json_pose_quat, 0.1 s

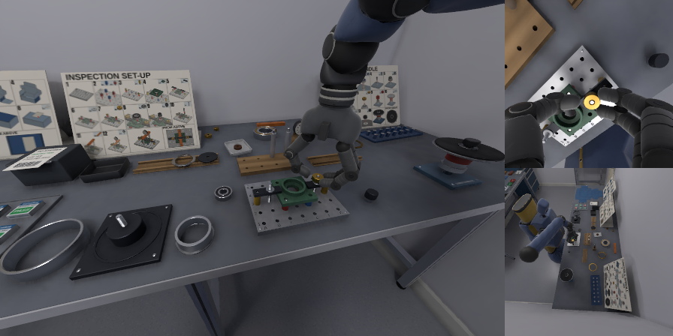R 459 -179 62, 0 0 -100, -60 -80 0, 26, tips 0 -25 158, 15 23 160, -15 23 160. Base. Head -3 34. Camera 141 -9 316, 83 -4 -56, -5 -100 0
{"arm": {"position": [0.459, -0.179, 0.062], "rotation": [0.000, 0.949, -0.314, 0.000], "gripper": 0.026, "thumb": [0.000, -0.025, 0.158], "index": [0.015, 0.023, 0.160], "middle": [-0.015, 0.023, 0.160]}, "base": [0.000, 0.000, 0.000], "head": [-0.053, 0.594]}

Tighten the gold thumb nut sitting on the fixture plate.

{"arm": {"position": [0.458, -0.179, 0.062], "rotation": [0.000, 0.994, -0.108, -0.001], "gripper": 0.025}}
